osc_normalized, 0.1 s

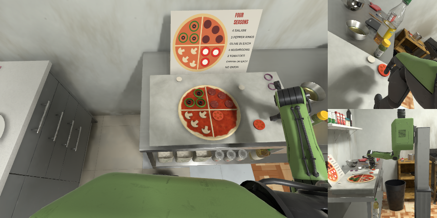R 424 -484 990, 0 0 -100, -2 -100 0, 37, tips 15 11 113, 15 82 114, 6 44 74, -10 40 66. Camera 114 4 1623, 47 3 -88, 7 -100 0

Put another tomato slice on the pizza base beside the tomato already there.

[-0.003, -0.048, -0.006, -0.002, -0.002, -0.095, 0.22, 0.000, 0.000, 0.000, 0.000, 0.000, 0.000, 0.000, 0.000, 0.000, 0.000, 0.000, 0.000]
